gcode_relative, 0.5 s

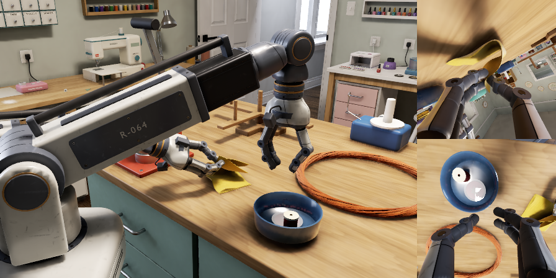R 234 -622 1003, 0 -1 -100, 60 80 -1, 25, tips 0 -22 145, 12 20 147, -12 20 147. L 366 -480 942, 31 -85 -44, 87 6 49, 0, tips 0 8 146, 12 -5 147, -12 -5 147. Camera -485 -453 1346, 93 -1 -37, -1 -100 0

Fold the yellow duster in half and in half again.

T1 G91 G1 X0.0 Y0.0 Z0.0 A0.0 B0.0 C0.0 S25.6
T2 G91 G1 X-20.1 Y-5.2 Z-22.5 A8.5 B-0.2 C-13.6 S0.0
